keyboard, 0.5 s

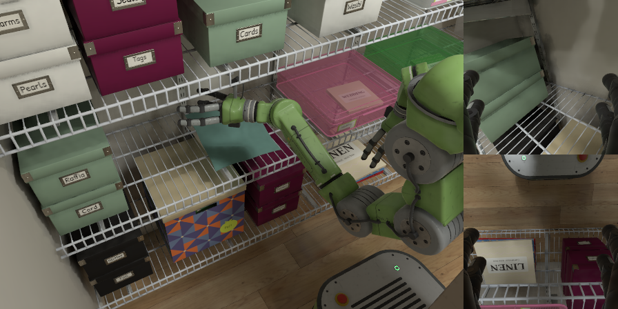R 462 794 793, 0 100 0, -89 0 -46, 126, tips 18 -74 147, 18 74 147, -18 74 147, -18 -74 147. L -111 640 820, -96 8 25, 26 28 92, 126, tips 18 74 147, 18 -74 147, -18 -74 147, -18 74 147. Camera 1532, 0 71 70, 100 0 0

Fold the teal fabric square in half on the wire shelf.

L> a17 r62 w68 i13 e19 j17
